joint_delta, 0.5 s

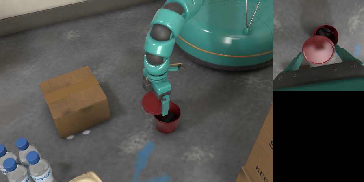R joints 27 8 -28 16 -51 -33 32, 619 -102 119, 0 0 -100, 61 79 0, 104. Torso joints 106. Camera 1248 166 908, -60 -33 -73, -44 90 -5

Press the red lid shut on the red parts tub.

R491503502479516516573490
